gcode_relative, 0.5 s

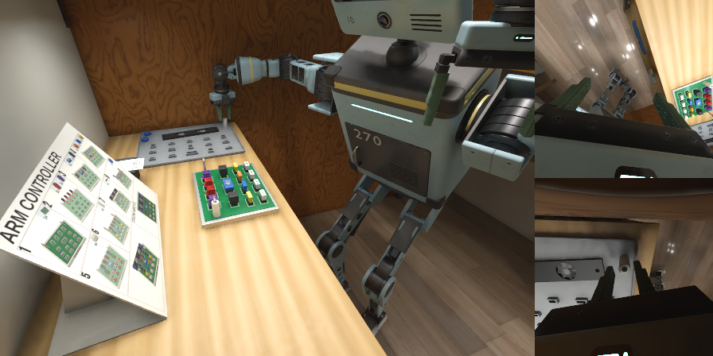R 211 -755 854, 0 0 -100, -100 8 0, 34. L 354 241 1160, 0 0 -100, 52 -86 0, 110. Base. Camera 808 335 1293, -52 -66 -54, -78 62 0

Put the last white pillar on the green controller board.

T1 G91 G1 X-0.7 Y0.1 Z-8.6 A0.0 B0.0 C0.0 S9.9
